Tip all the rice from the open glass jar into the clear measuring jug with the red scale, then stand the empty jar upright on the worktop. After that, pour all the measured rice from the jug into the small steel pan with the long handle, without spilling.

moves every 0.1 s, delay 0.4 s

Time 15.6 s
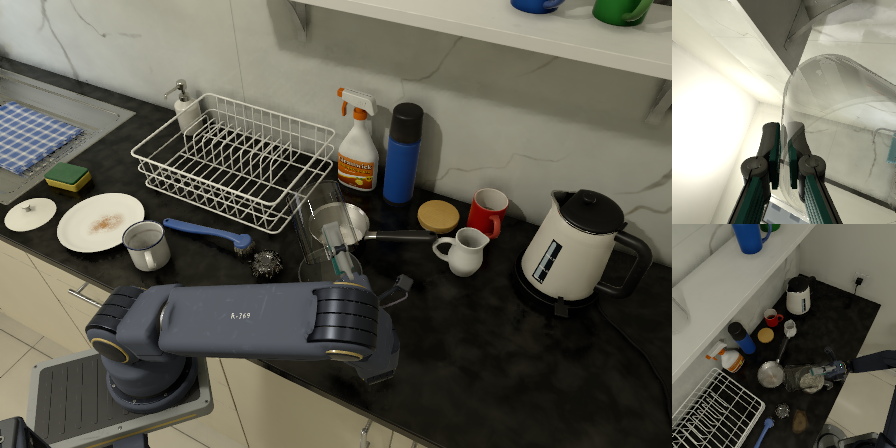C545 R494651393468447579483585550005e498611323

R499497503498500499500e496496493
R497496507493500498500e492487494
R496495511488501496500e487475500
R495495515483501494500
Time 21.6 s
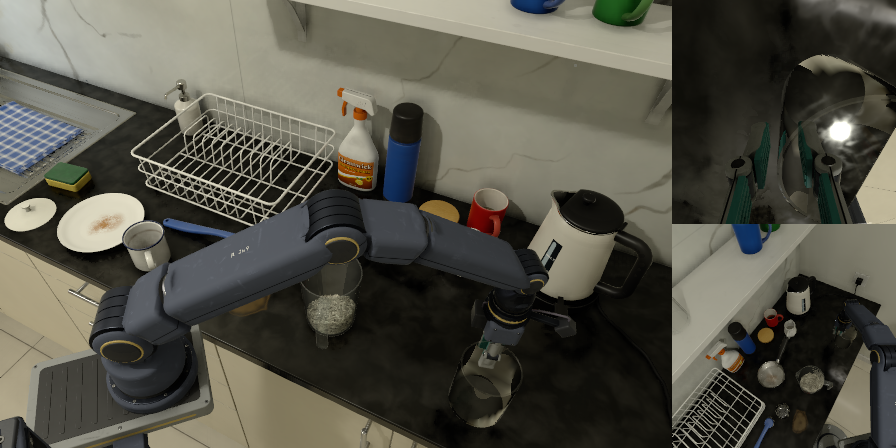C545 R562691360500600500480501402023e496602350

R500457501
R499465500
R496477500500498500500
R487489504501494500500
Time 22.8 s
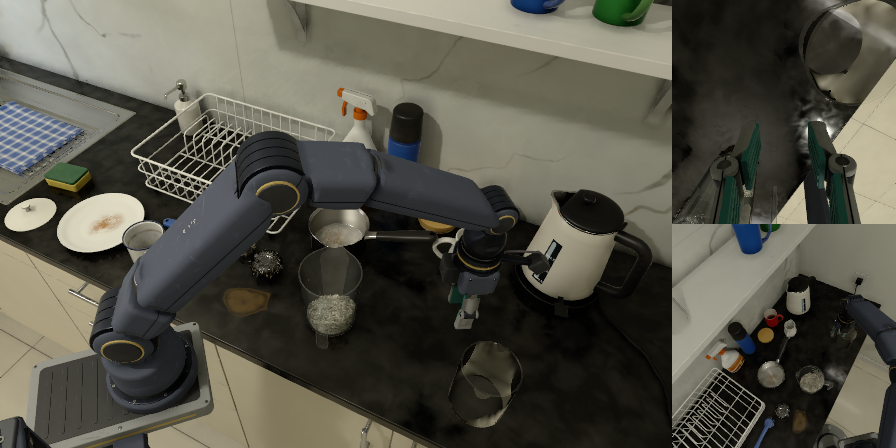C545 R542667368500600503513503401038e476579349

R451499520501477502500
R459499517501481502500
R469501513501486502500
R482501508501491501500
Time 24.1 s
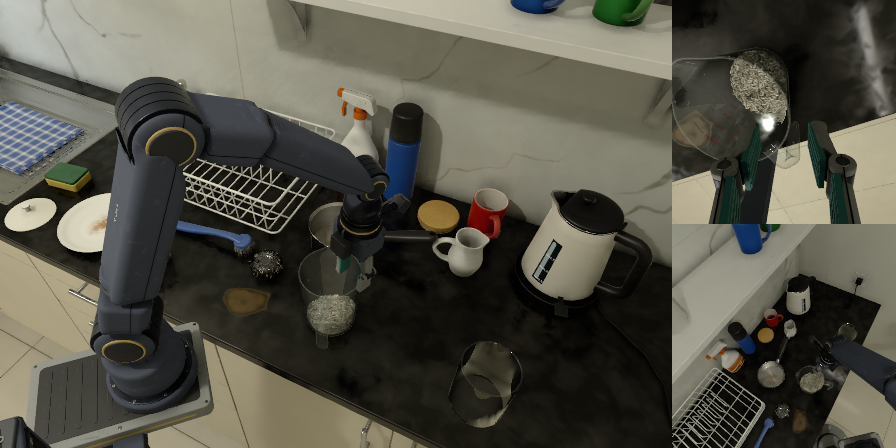C545 R504667384495600506567507426038e454567349

R500526501
R500529501
R499527501
R499522501500500500488
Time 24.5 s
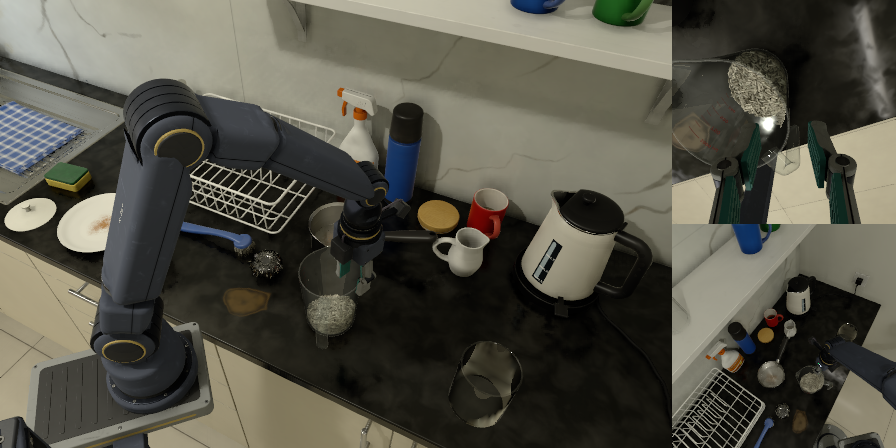C545 R504674384495600506567507426038e457568350

R500514500
R500507500
hold
hold
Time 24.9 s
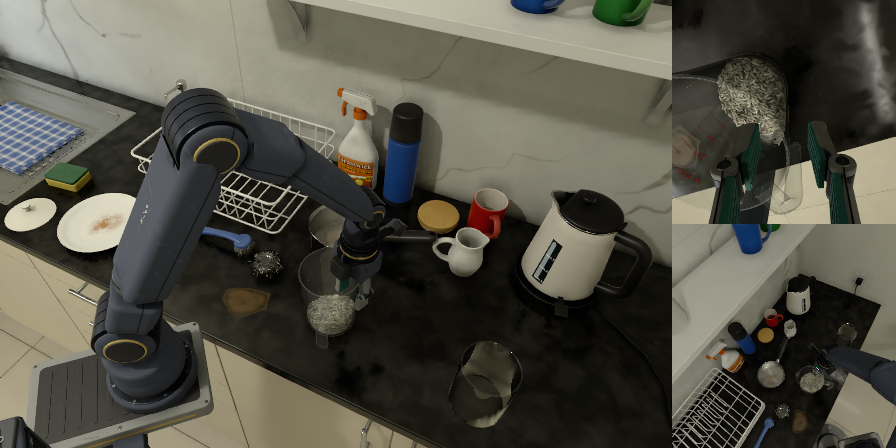C545 R504684384495600506567508426038e465572352

hold
R500500500500500500472
hold
hold
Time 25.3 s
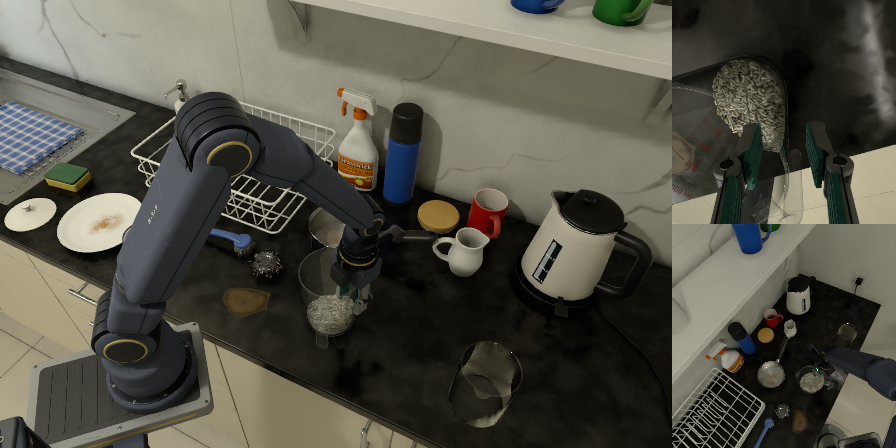C545 R504686384495600506567507426028e466573352

hold
hold
hold
hold
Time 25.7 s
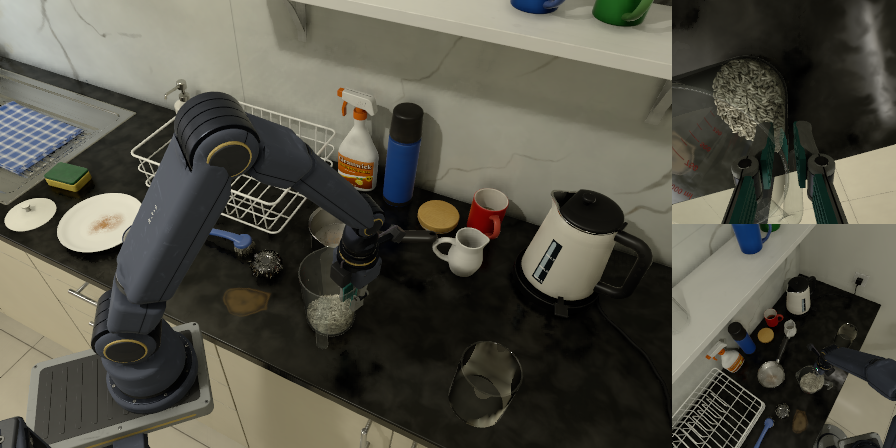C545 R504686384495600506567507426007e466573352

hold
hold
hold
R500498500
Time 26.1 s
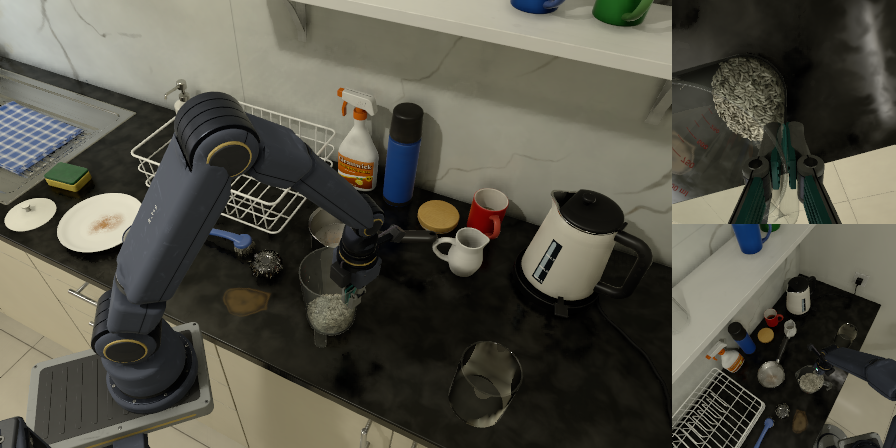C545 R503686384495600506567507426004e466573352

R500496500
R499490500
R500483500
R500474500
R500466500
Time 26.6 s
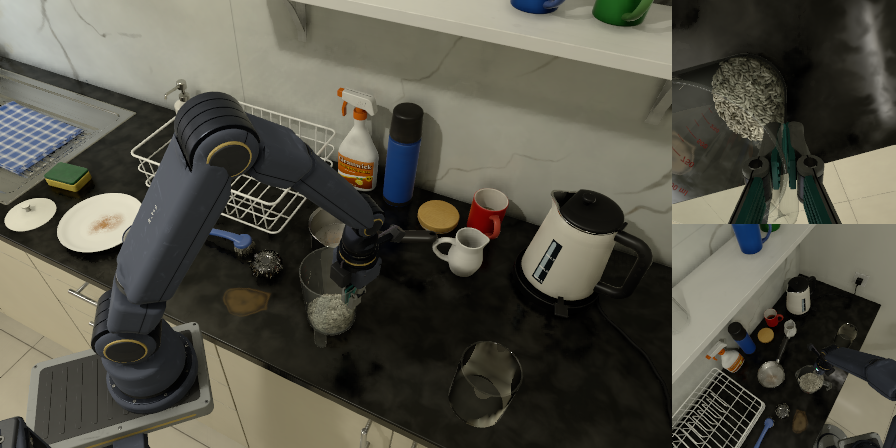C545 R503685384495600505567507426003e465573352

R498461501500503500500
R495459503500507500500
R489458505500512500500
R484459506500515500500
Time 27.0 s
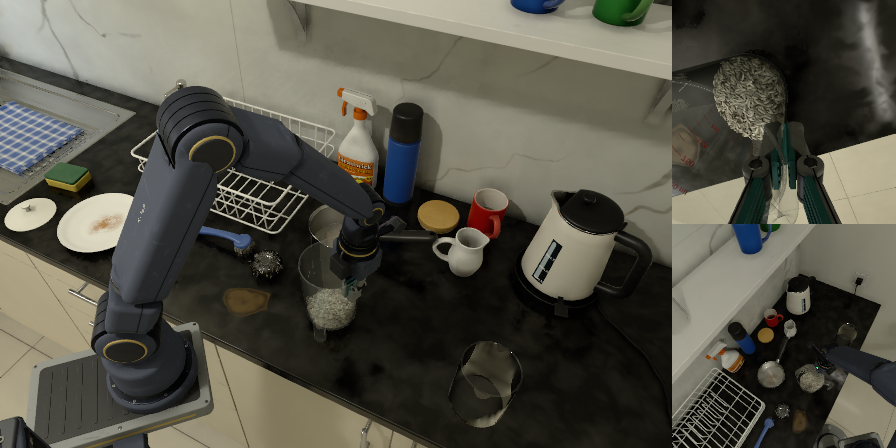C545 R503674384495600505567507426003e458569350

R480464509501518500500
R478470512501521501500
R478479515500522501500
R478486517500521500500
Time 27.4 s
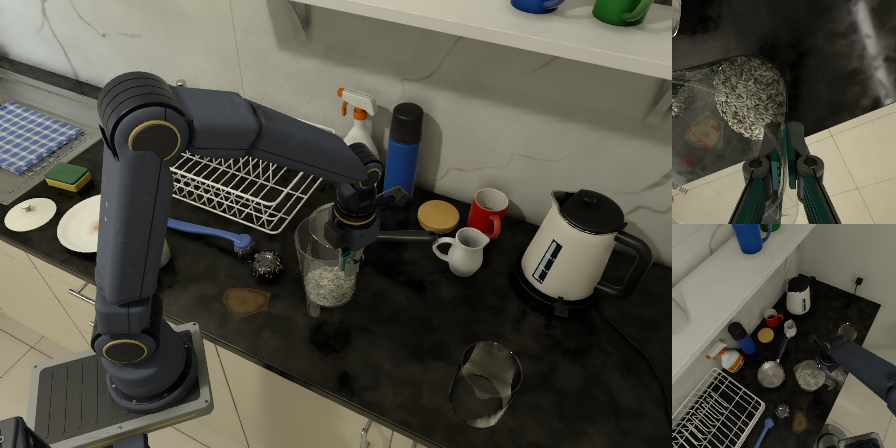C545 R500658386497600505556506418003e444564348

R478492519501521501500
R479497521501522501500
R479499522500522501500
R480499523501521501500
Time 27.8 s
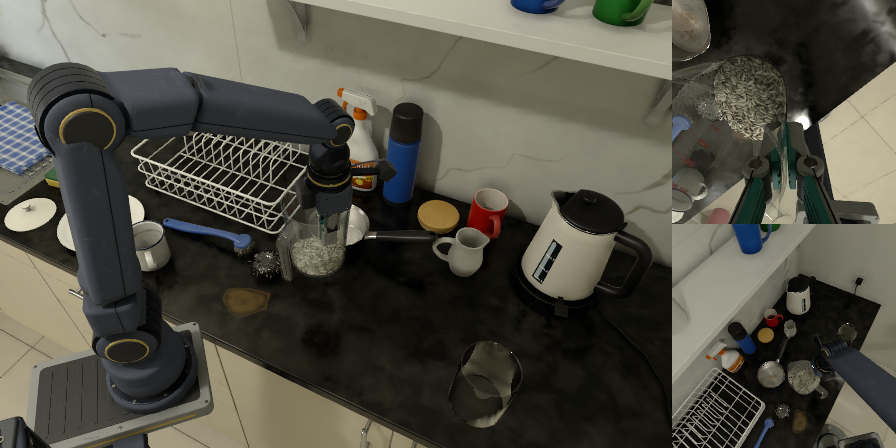C545 R490647391499600506528506404003e434562347

R482499523501521500500
R483499525501522501500
R484498527501522502500
R484496529500521504500
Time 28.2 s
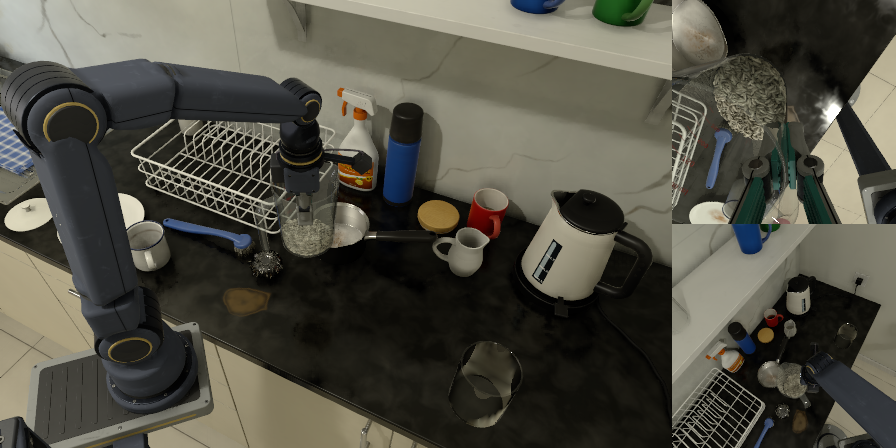C545 R481646401501600506495506400003e432562348

R485494530499521507500
R487492531500522511500
R489491531501522514500
R490492530501522516500
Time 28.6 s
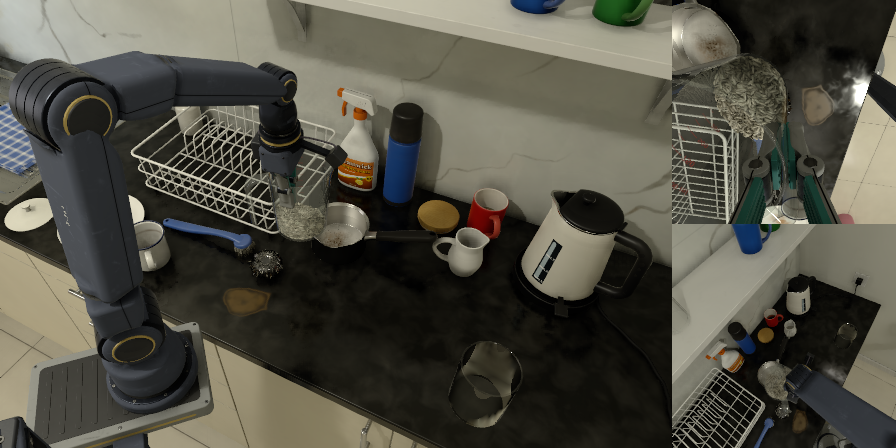C545 R474645412501600505463505407003e435563351

R492493531503522516500
R495494532504521516500
R498495532506521516500e522510510
R501496532507522516500
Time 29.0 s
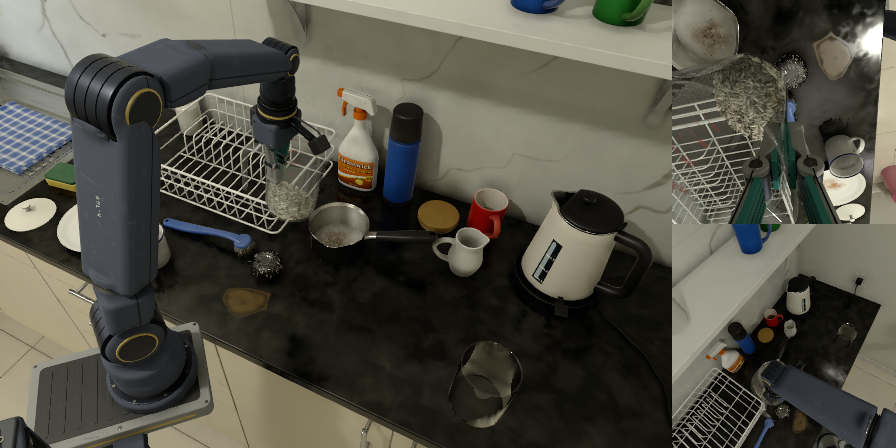C545 R468642426485599506434494425003e446566359

R505496532508522515500
R507497531509521514500
R508499528511521514500
R509500525512520513500
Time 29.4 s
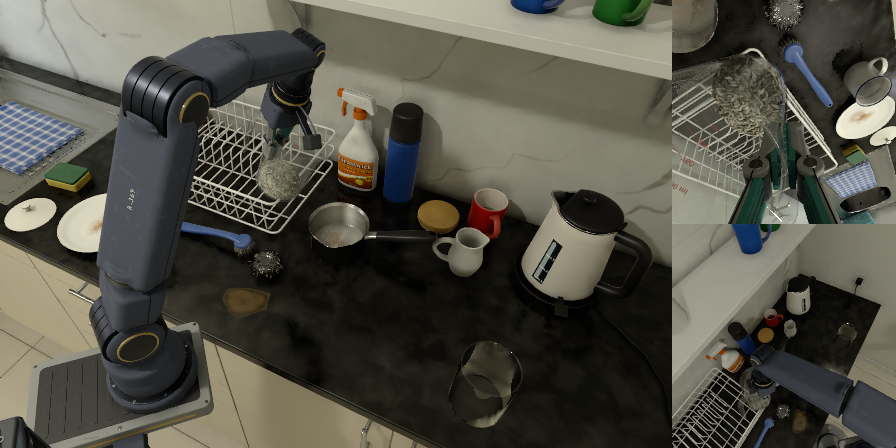C545 R466640440465591520417479449003e455570364

R511502519511518511500
R511504512511514510500
R508505506510509508500
R505504502507505505500
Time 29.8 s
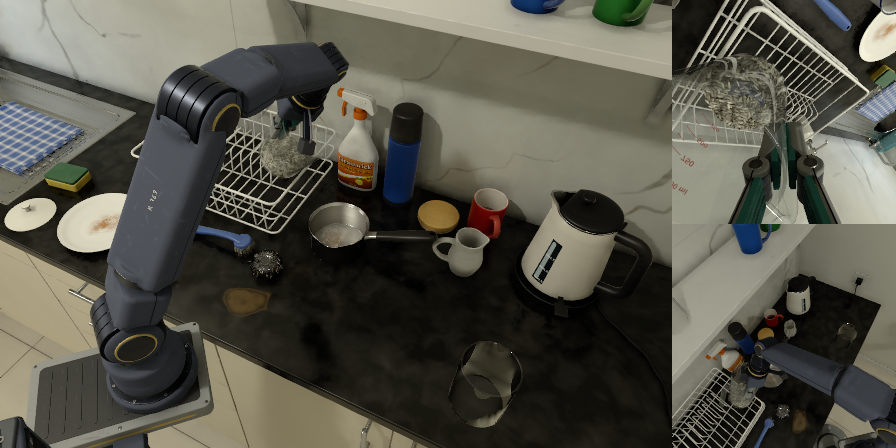C545 R469640453456577545411464473003e461573365

R502502500504502502500
R501501500502500501500
hold
R500499499501500500500
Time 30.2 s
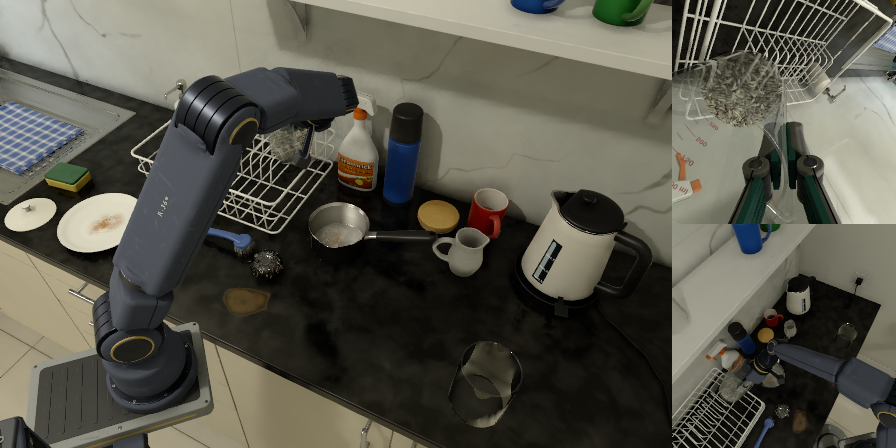C545 R473642458456563563412454484003e465575362

R500499499
hold
hold
R500499500501500500500
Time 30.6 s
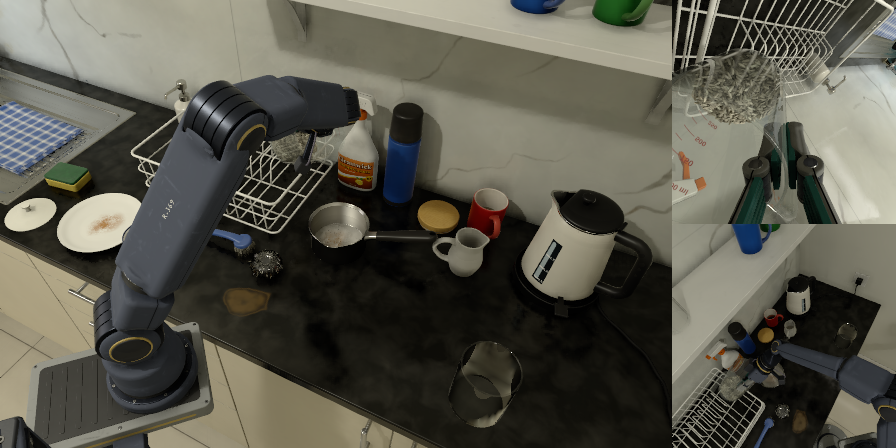C545 R473642458455561565413454484003e466575362

hold
hold
hold
hold
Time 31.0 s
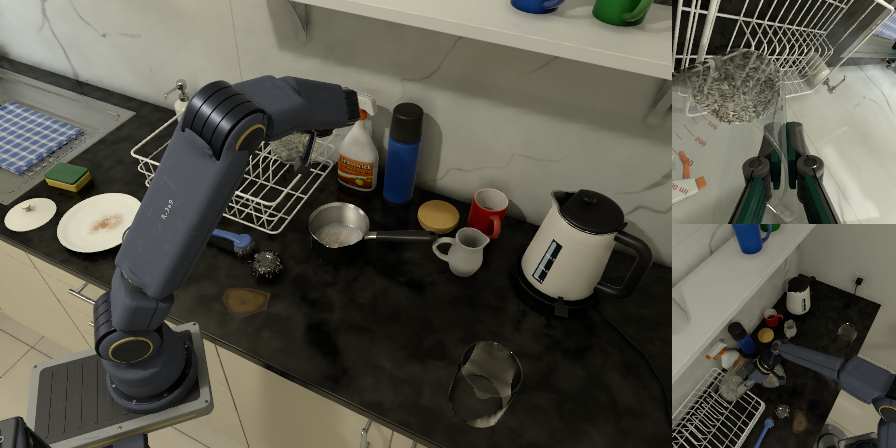C545 R473642458455561565413454484003e466575362

hold
R501501499503500502500
R503503497506500505500
R505505494510500508500
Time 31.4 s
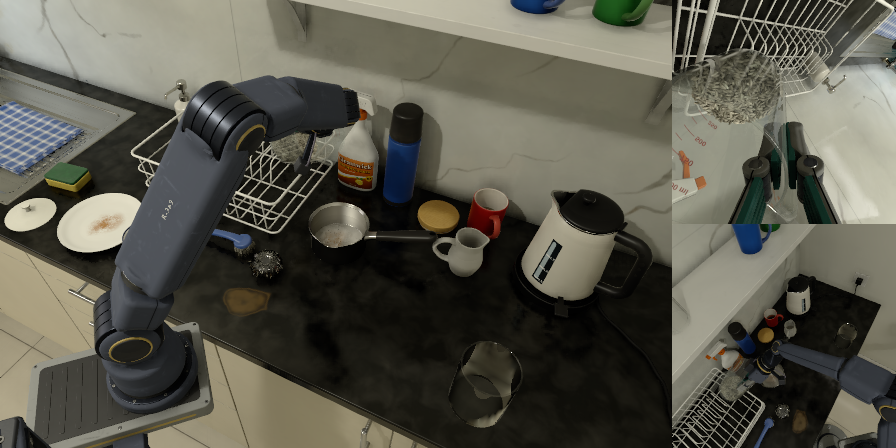C545 R473642458455561565413454483003e466575362

R505506492512500510500
R507510491514500512500
R509512489515500513500
R510513488515500513500
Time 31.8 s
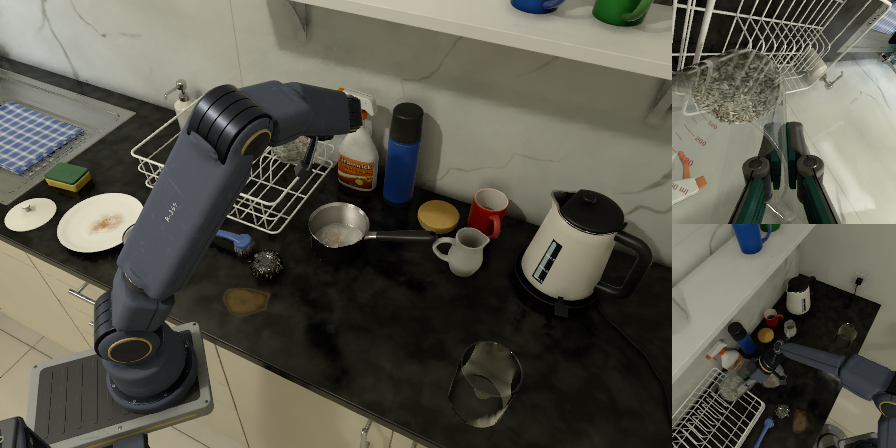C545 R474643457452554569415450481003e471578359

R509514488515500512500
R509515488515500511500e533540485
R510514488514500511500e529541486
R509512490512500510500e522537490
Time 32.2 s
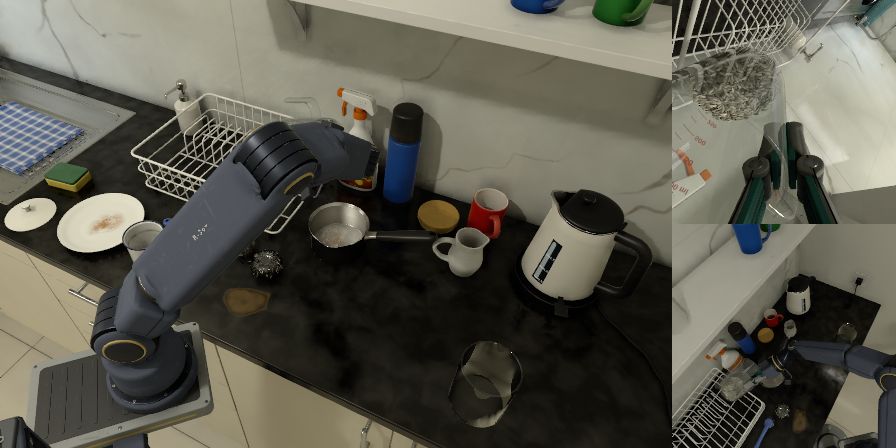C545 R477648453445529578425441469003e485589353

R508511491510500508500e516531493
R505509493508500506500e512526495
R504507494507500505500
R504506496506500505500
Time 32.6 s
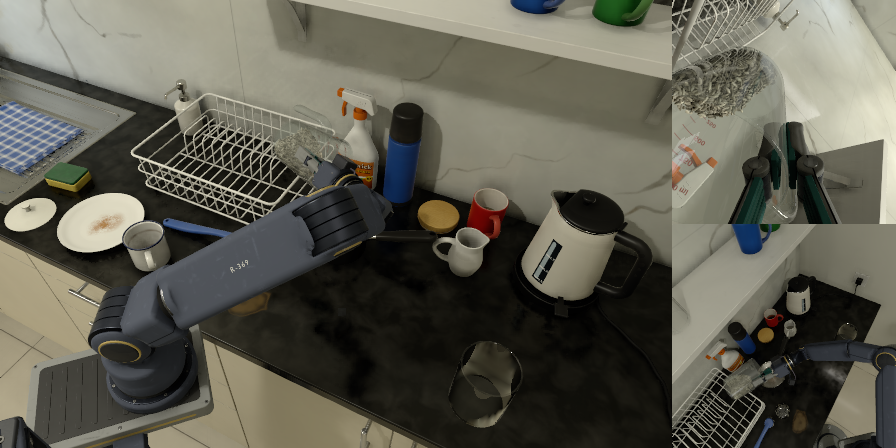C545 R482655447442499582437437455003e498606347

R504506496506500504500
R503506496506500504500
R504506495505500504500
R504507495505500504500
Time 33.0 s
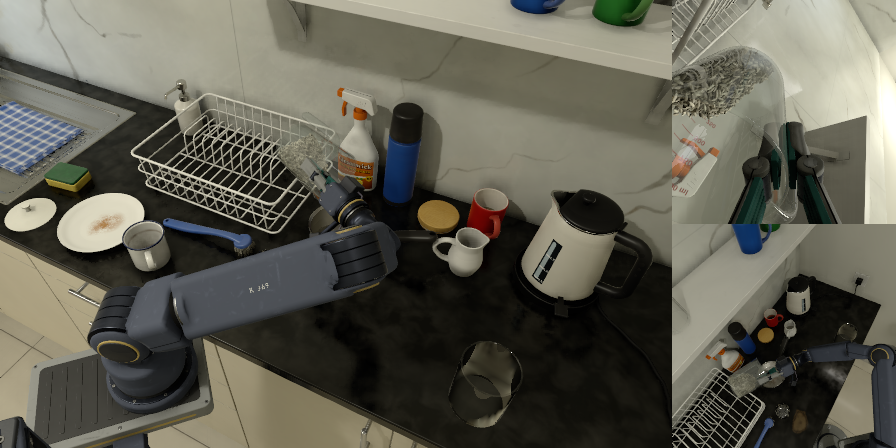C545 R484659444443487581442437449003e502616346

R503508496506500504500
R503506496506500504500
R504505495506500504500
R504505495506500504500
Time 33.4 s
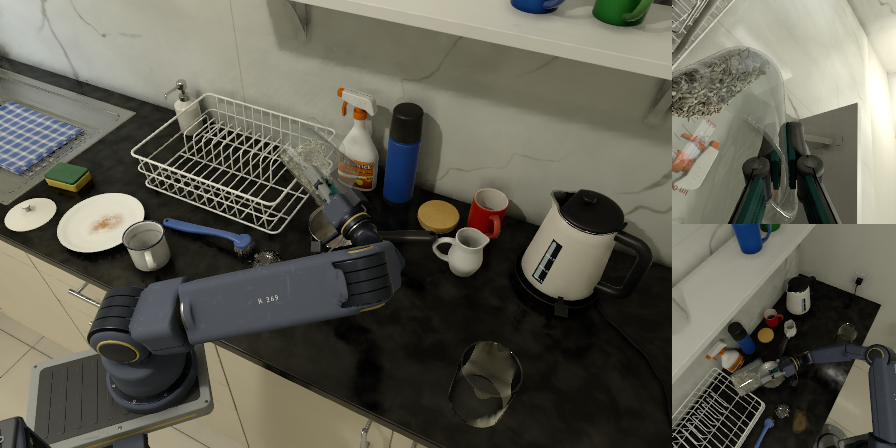C545 R486662442444478580445438444003e504624345

R503505496506500504500
R503504496505500504500
R503503495505500504500
R503502495506500504500
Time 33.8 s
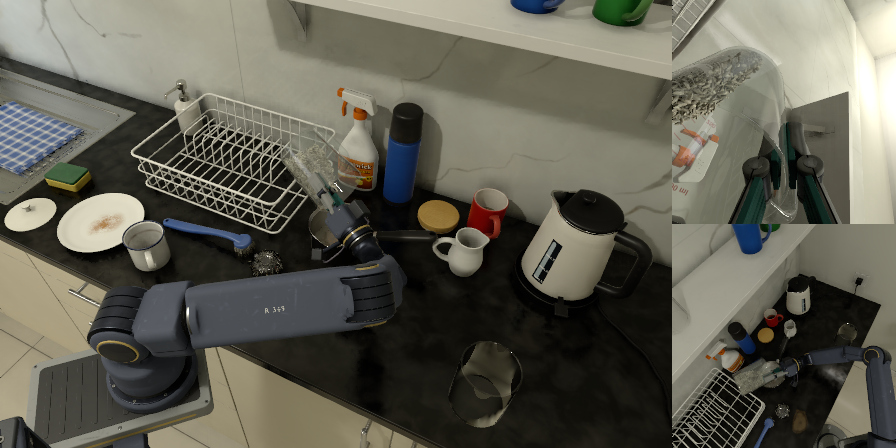C545 R487665440446468577449439439003e506632344

R503501496506500504500
R504501495505500504500
R504502495505500504500
R503502496505500504500
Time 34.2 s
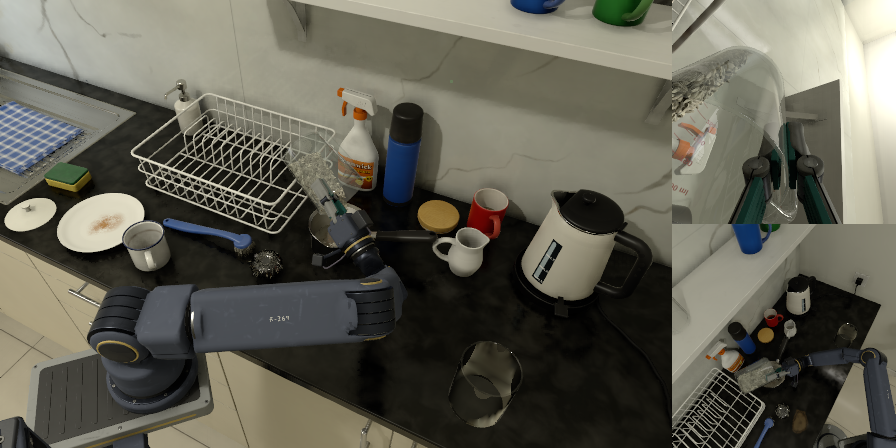C545 R489667438448458574453442434003e507638344

R502500497504500504500
R501500498502500502500
hold
R500500500
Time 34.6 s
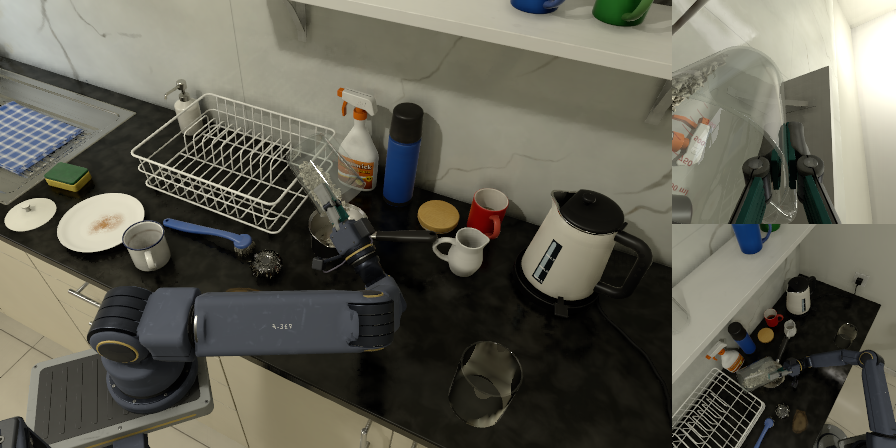C545 R490667436451449571457444429003e507644344

hold
hold
hold
hold
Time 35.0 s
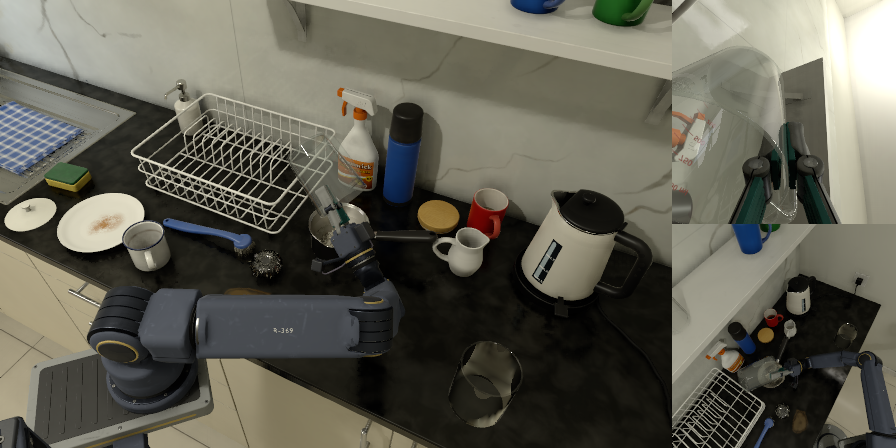C545 R491668435452447570458444429003e507645343

hold
hold
hold
hold
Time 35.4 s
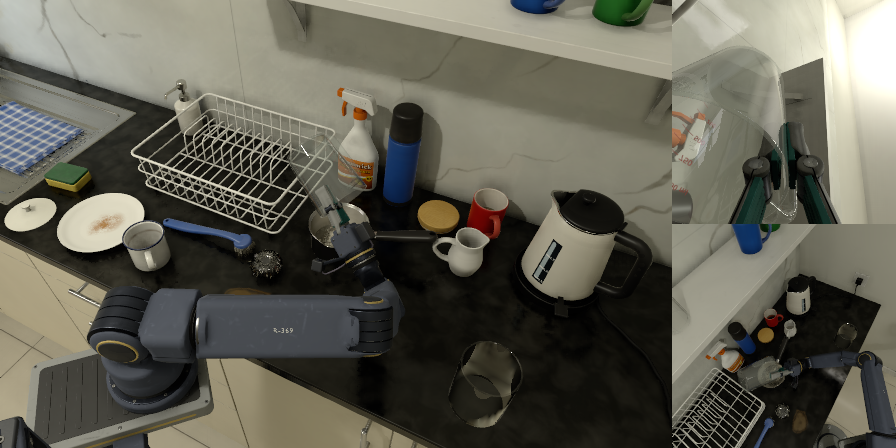C545 R491668435452447570458444429003e507645344

hold
R500498501500500499500
R499495502498500498500
R495489506494500495500
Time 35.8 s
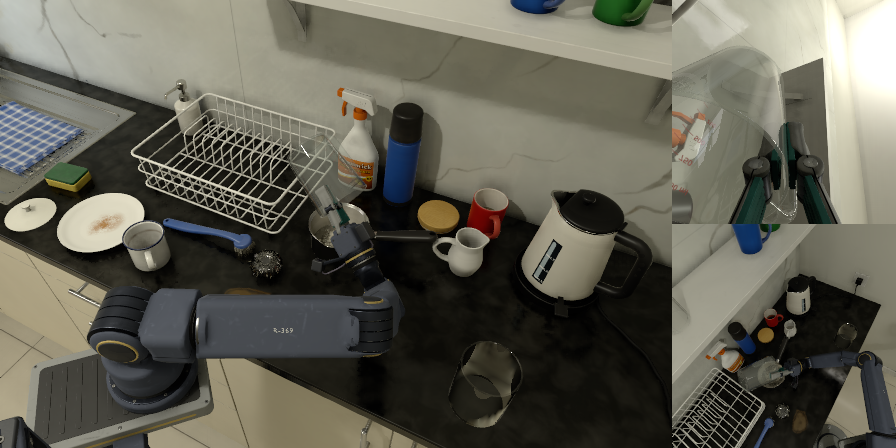C545 R491668435452447570458444429003e507645344

R492483510490500492500
R490478514487500489500
R488475517484500486500
R486477517482499485500
R485480517481500485500
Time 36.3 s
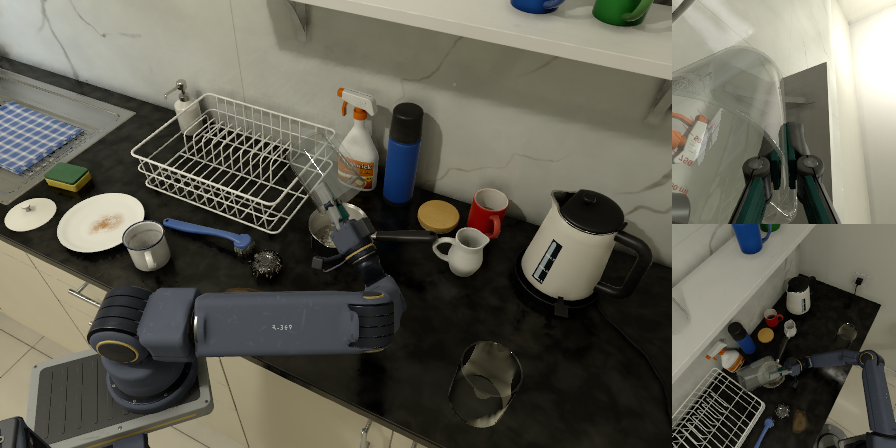C545 R489664437449455573454442433003e506635343

R486486517482500484500
R486490516482500484500
R487490516482500485500
R488488516482500485500
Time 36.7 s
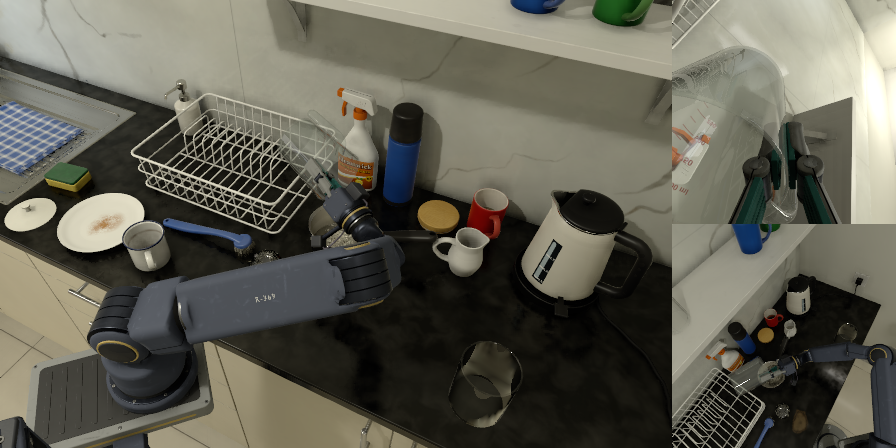C545 R483653446442492581440437452003e499608346

R488486515482499484500
R487485512482499484500
R487486507482496484500
R488488500483491483500
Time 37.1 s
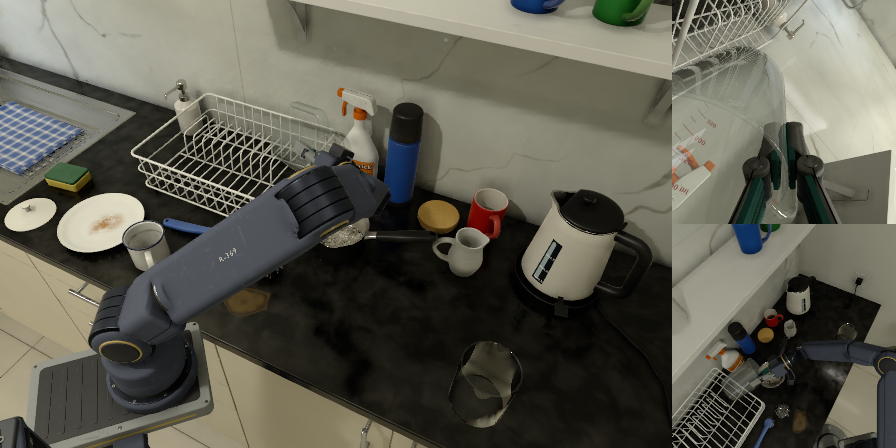C545 R478649452444525579427440467003e484587354

R488491490484486482500
R488494482484482481500
R490497475485479480500
R492500470487477479500
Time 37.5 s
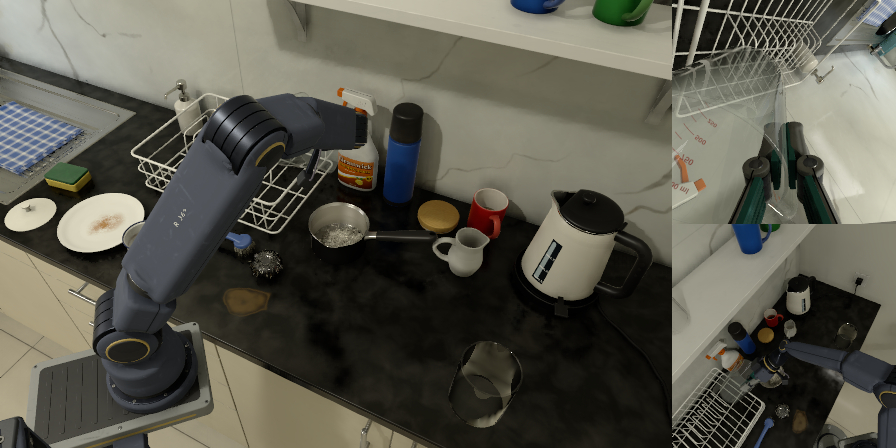C545 R472643456451563560414455478003e466575362

R494504467489477478500
R496507465490476477500
R500509464492476477500
R504511463494476478500
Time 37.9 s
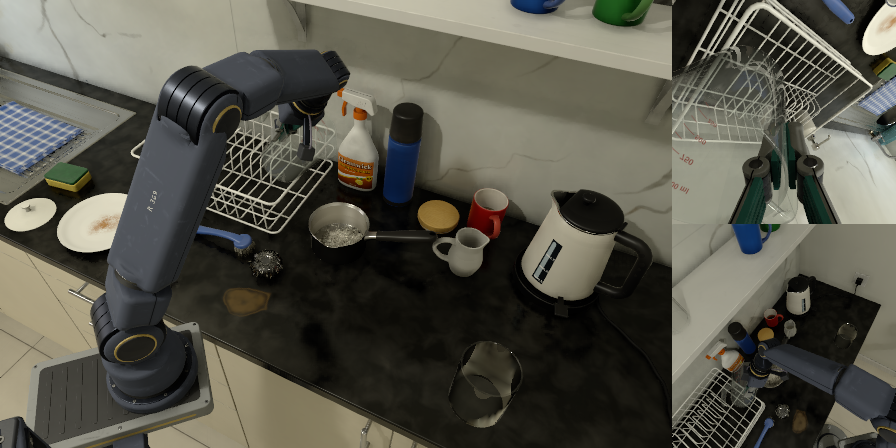C545 R468641447460585533411472463003e456571365

R508511464497476481500
R511509466499476485500
R513506467500477491500
R514503467500477496500
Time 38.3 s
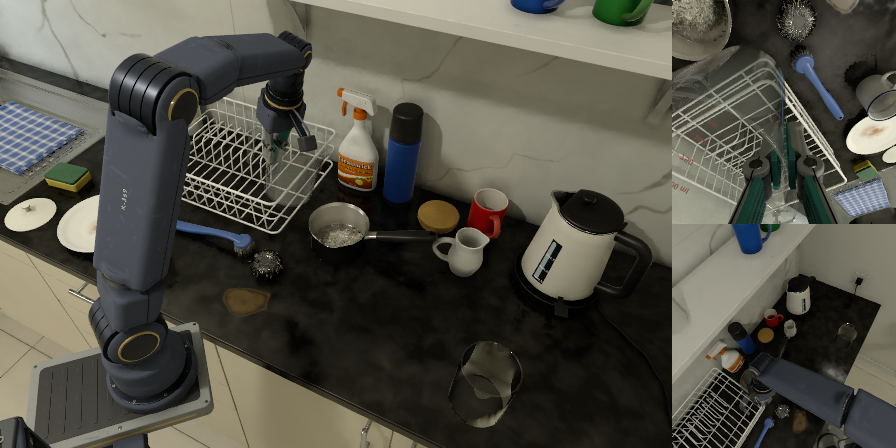C545 R467645430489599509426498432003e445566360

R515500468500477498500
R516499469499477499500
R517500471499476499500
R518500473500476499500
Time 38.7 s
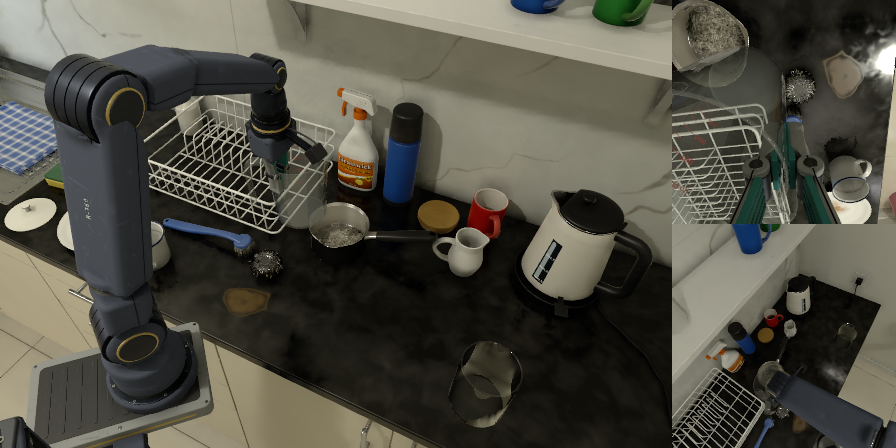C545 R472648415501600507456507411003e436563352

R519499475500477499500
R520500476500477499500
R521501478500476500500
R522503480500476500500
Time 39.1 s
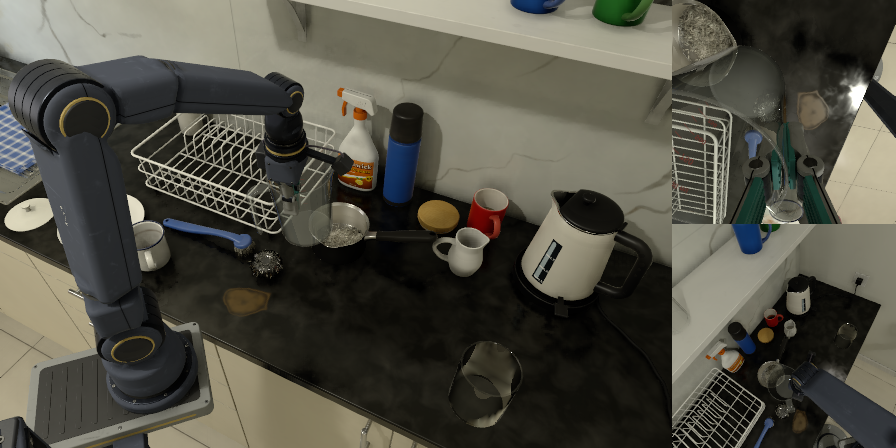C545 R479648403500600507486507401003e432562348

R523509482500477499500
R524516484500477499500
R523526486500477499500
R521535487500479499500
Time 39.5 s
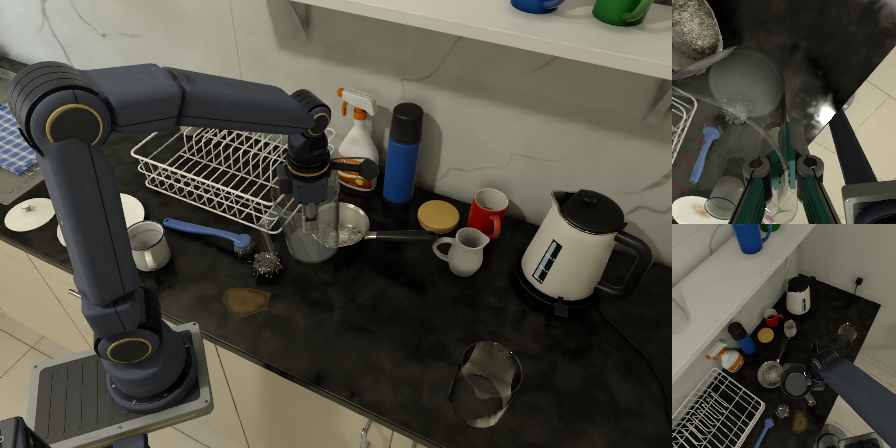C545 R489648392497600507526508404003e435562347

R517542490501483499500
R513544495501488500500e536512503
R508542498500493500500e534513503
R503539499
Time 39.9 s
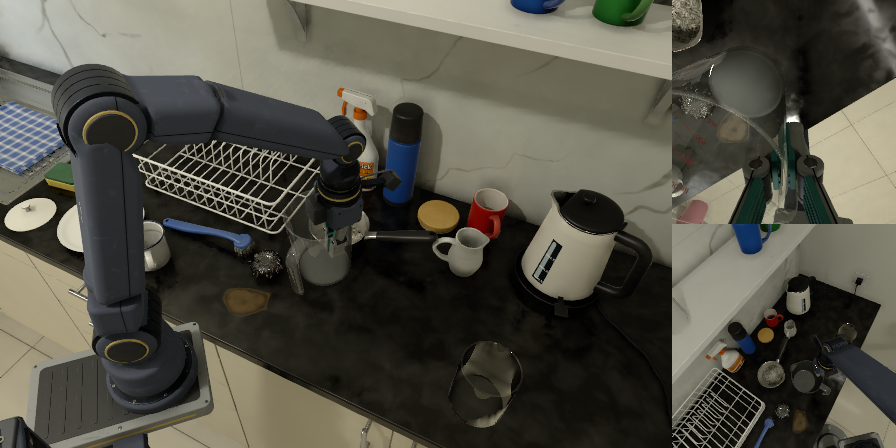C545 R498658386496600506554507416003e447565349

R500531500
R500522501501499500500
R500513501
R501506500500500500500
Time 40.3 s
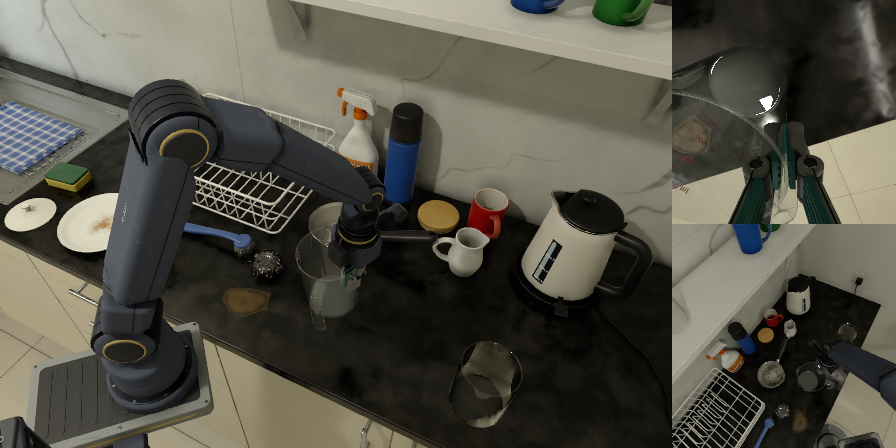C545 R503677384495600506567508426003e461570351

R500502500
hold
hold
R500500500501500500500
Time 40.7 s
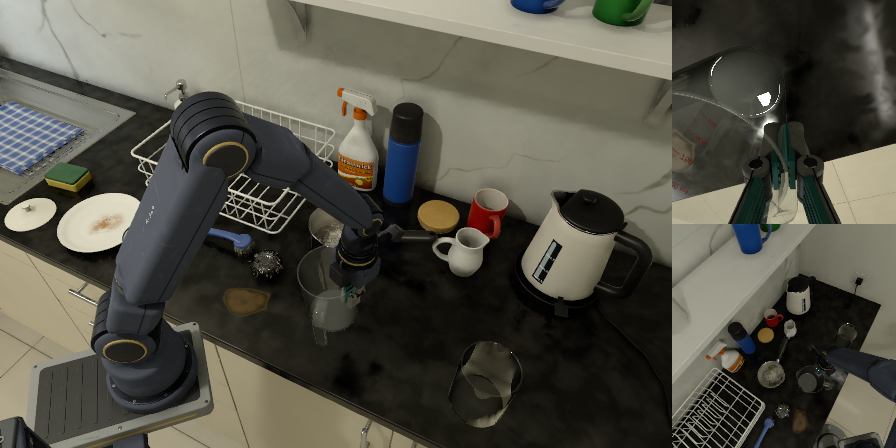C545 R503685384495600506568508427003e466573352

hold
hold
hold
R500500500501500500500
hold
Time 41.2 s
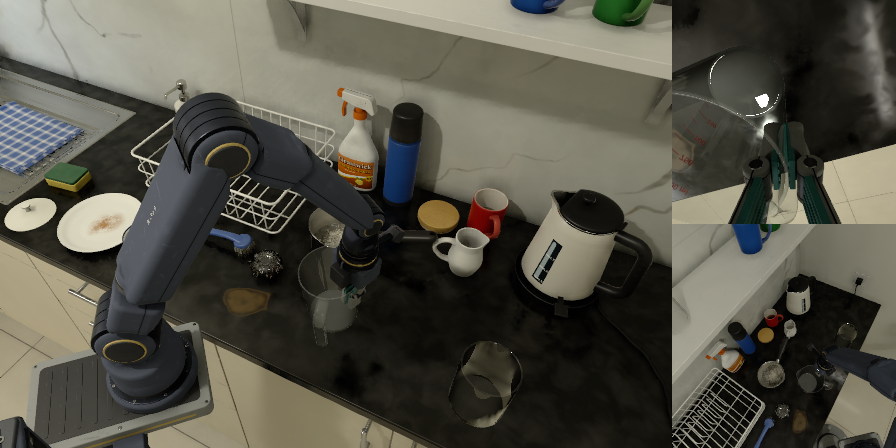C545 R503685384495600507568508427003e466573351

hold
hold
R500500500499500500517
hold
hold
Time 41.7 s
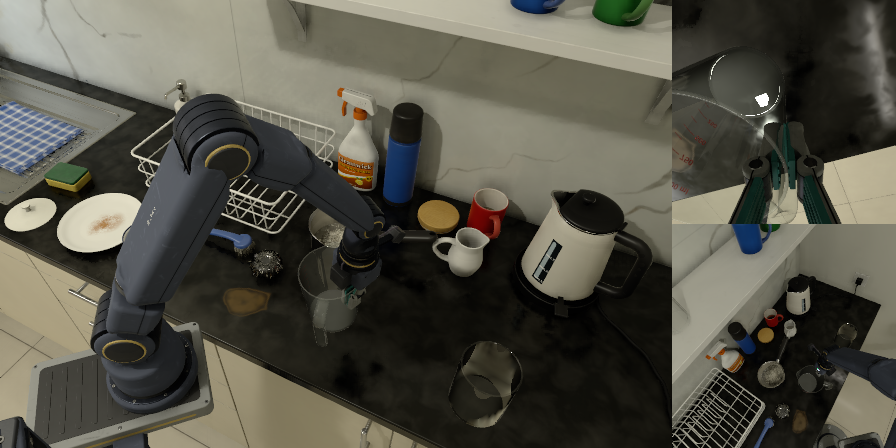C545 R503685384495600507568509427003e466573351

hold
hold
hold
hold
hold
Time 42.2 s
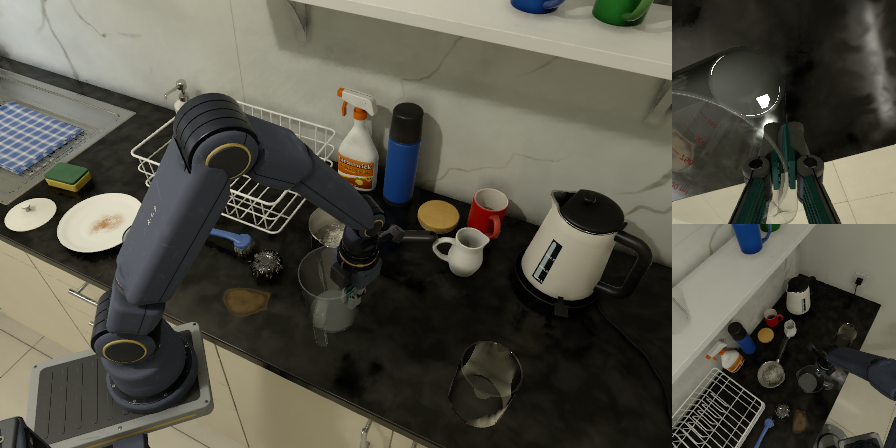C545 R503685384495600506568508427005e466573352

R500500500500500500515
R500498501
R500493501499501499500
R500482501
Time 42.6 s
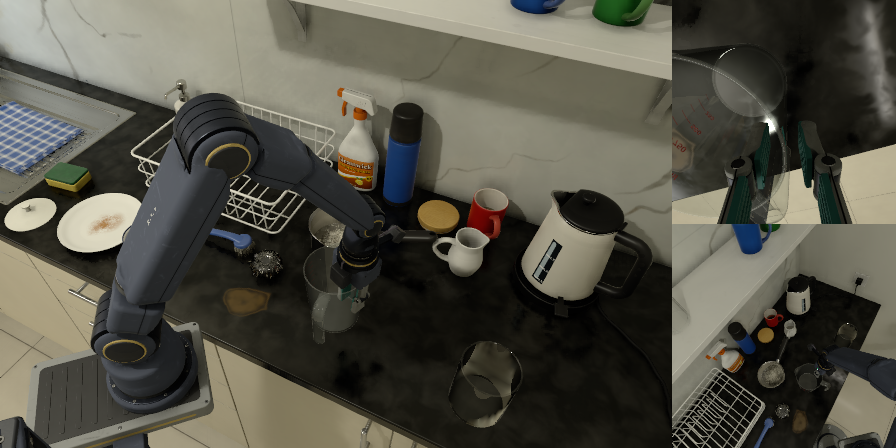C545 R503685384495600506568508427023e466573352

R501471500500500500540
R501462500500500500540
R501457500500500500540
R501456499500500500540
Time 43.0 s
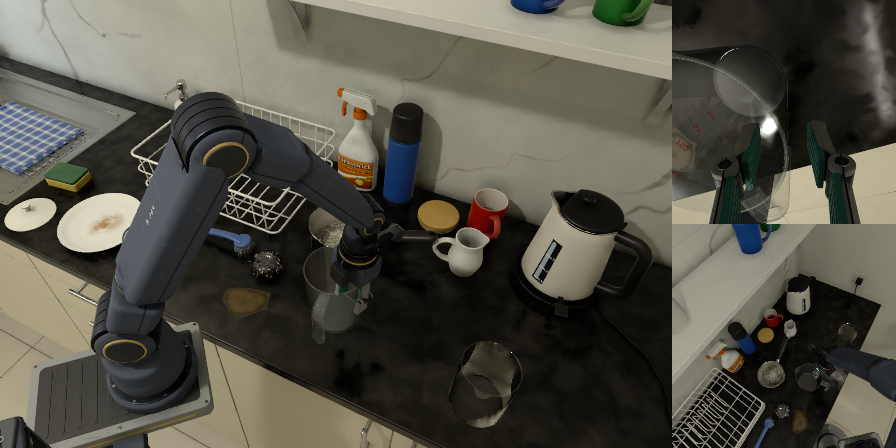C545 R503683384495600505567507426038e463571351

R501459498500500501539
R501469499
R501480500
R501490500
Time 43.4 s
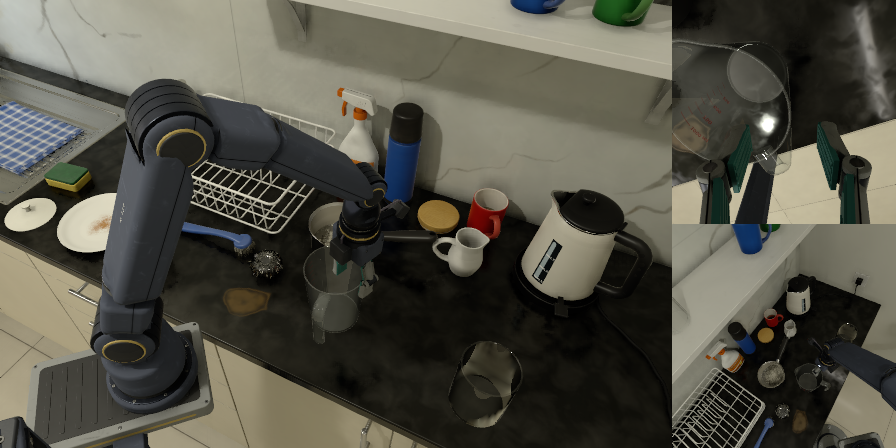C545 R504666384496600506567507426061e452566348

R500497499
hold
hold
hold
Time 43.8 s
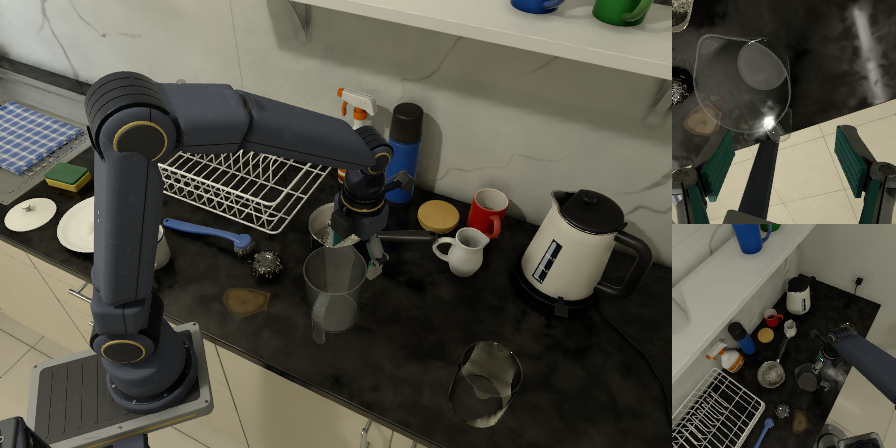C545 R504653384495600506567507426079e448565348

hold
hold
hold
hold
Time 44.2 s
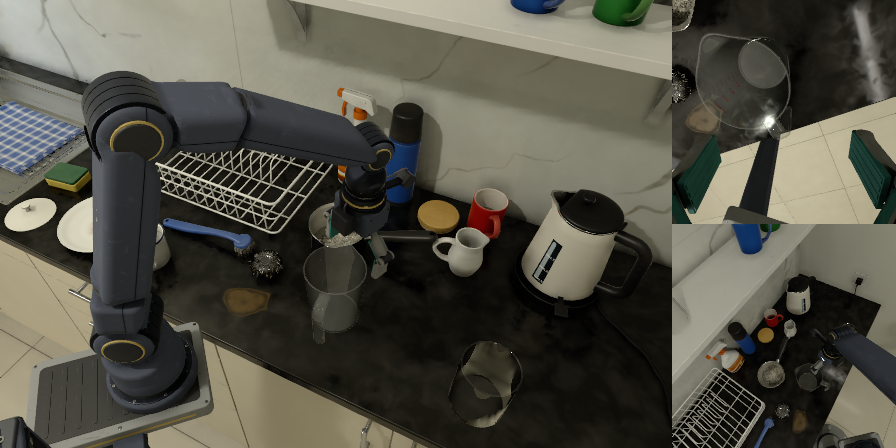C545 R504653383495600506567508426096e448565347

hold
hold
hold
hold
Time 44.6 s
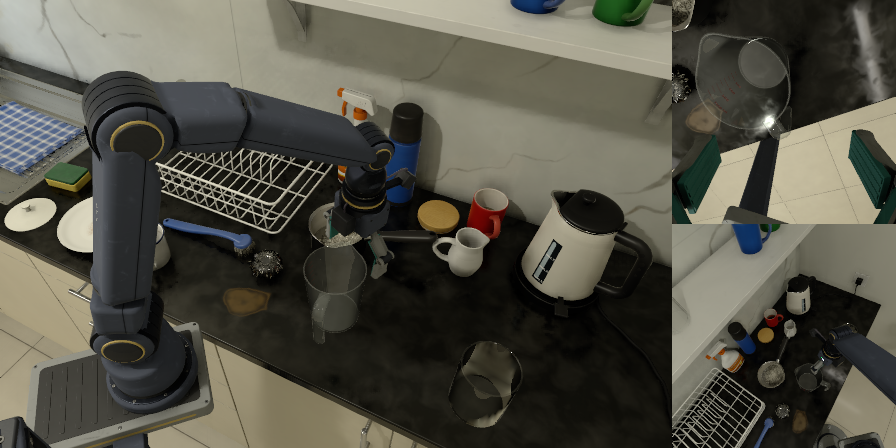C545 R504653383495600506567508426096e448565348

hold
hold
